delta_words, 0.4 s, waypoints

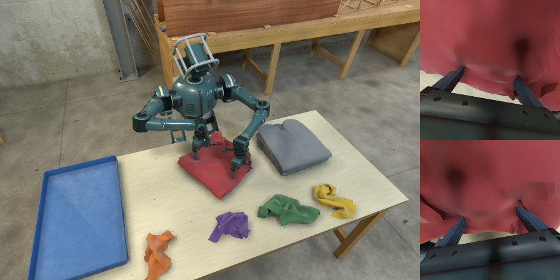R -50 1092 1017, 0 100 1, -52 1 -86, 109. L 159 1098 885, 1 100 -1, 52 0 85, 109. Base. Camera 1938, 0 70 71, 100 0 0

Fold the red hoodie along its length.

R left 2 down 3 near 3 ccw 1 tipleft 1 open 1 L right 2 down 4 away 2 ccw 1 tipleft 1 open 1
